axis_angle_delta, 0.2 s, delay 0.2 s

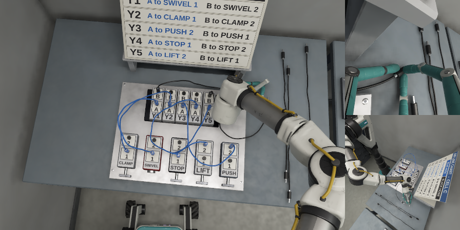R 701 -386 14, 51 -58 -64, -53 -80 30, 8, tips 0 -13 198, 6 4 197, -8 7 198. Base. Camera 310 -67 1083, 24 1 -97, 2 -100 -1

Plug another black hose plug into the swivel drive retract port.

position: -0.6 0.0 1.6; rotation: -0.26 0.93 -0.26 2.0; gripper: 0.0; thumb: 0.0 0.3 0.0; index: 0.1 0.0 0.1; middle: 0.2 -0.6 -0.1
base: 0.0 0.0 0.0
